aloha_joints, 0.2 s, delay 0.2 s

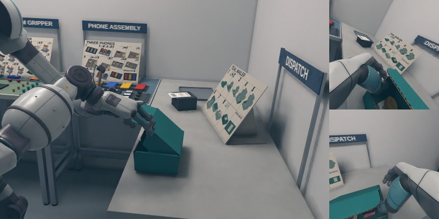R joints 57 43 -52 129 9 -87 109, 673 -103 1034, 45 40 -80, 78 -61 13, 63, tips 19 16 153, 30 100 154, 6 100 155. L joints 41 33 -51 118 154 83 -35, 710 121 954, 83 -34 -45, -38 -93 0, 0, tips 24 -49 152, 32 -68 154, 6 -65 154. Torso joints 516. Base. Camera 761 -1023 1447, -1 93 -36, 100 3 4
[0.720, 0.582, -0.885, 2.066, 2.689, 1.453, -0.606, 0.00, 0.024, -0.049, 0.152, 0.032, -0.068, 0.154, 0.006, -0.065, 0.154, 0.990, 0.750, -0.908, 2.255, 0.152, -1.522, 1.901, 0.53, 0.019, 0.016, 0.153, 0.030, 0.100, 0.154, 0.006, 0.100, 0.155, 0.516, 0.000, 0.000, 0.000]

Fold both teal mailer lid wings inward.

[0.723, 0.583, -0.885, 2.068, 2.695, 1.449, -0.610, 0.00, 0.024, -0.074, 0.142, 0.029, -0.051, 0.147, 0.007, -0.059, 0.151, 1.198, 0.660, -0.951, 2.163, 0.410, -1.613, 1.619, 0.54, 0.023, 0.015, 0.153, 0.030, 0.099, 0.154, 0.006, 0.101, 0.155, 0.515, 0.000, 0.000, 0.000]
